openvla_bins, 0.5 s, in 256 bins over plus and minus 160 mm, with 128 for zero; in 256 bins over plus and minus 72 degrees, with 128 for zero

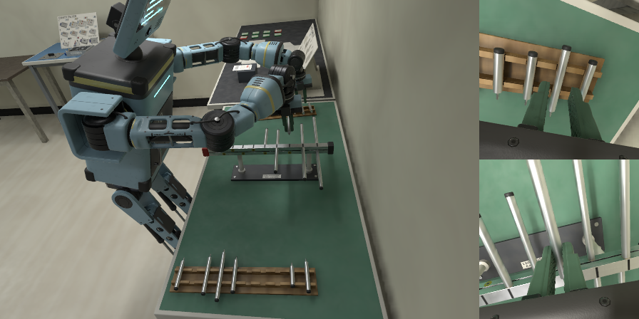R 184 -119 1154, 21 77 60, 97 -9 -23, 10. L 302 -288 1513, 22 77 60, 97 -16 -16, 24. Base. Camera 808, -12 -78 -61

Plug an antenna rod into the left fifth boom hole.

130 137 135 129 128 129 0 131 138 135 128 127 128 56 128 128 128
